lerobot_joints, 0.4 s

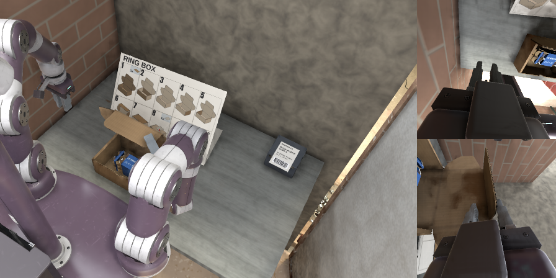R joints -5 25 70 97 -54 -105 -113, 377 16 1074, 53 84 14, -25 0 97, 43. L joints 30 8 29 106 0 37 -30, 352 357 1063, -1 0 -100, 0 -100 0, 21. Torso joints 799. Base. Camera -202 -430 2056, 56 24 -79, 49 -87 9
{"right_j1.pos": -5.3, "right_j2.pos": 25.2, "right_j3.pos": 70.2, "right_j4.pos": 97.0, "right_j5.pos": -54.2, "right_j6.pos": -105.3, "right_j7.pos": -112.6, "right_grip.pos": 46, "left_j1.pos": 29.7, "left_j2.pos": 8.2, "left_j3.pos": 29.4, "left_j4.pos": 105.6, "left_j5.pos": -0.3, "left_j6.pos": 37.1, "left_j7.pos": -29.5, "left_grip.pos": 22, "t1.pos": 798.6, "forward.pos": 0.0, "left.pos": 0.0, "turn_left.pos": 0.0}

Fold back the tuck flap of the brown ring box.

{"right_j1.pos": -5.3, "right_j2.pos": 23.4, "right_j3.pos": 69.2, "right_j4.pos": 99.7, "right_j5.pos": -53.7, "right_j6.pos": -103.4, "right_j7.pos": -109.3, "right_grip.pos": 46, "left_j1.pos": 29.7, "left_j2.pos": 8.2, "left_j3.pos": 29.4, "left_j4.pos": 105.6, "left_j5.pos": -0.3, "left_j6.pos": 37.0, "left_j7.pos": -29.5, "left_grip.pos": 22, "t1.pos": 798.6, "forward.pos": 0.0, "left.pos": 0.0, "turn_left.pos": 0.0}
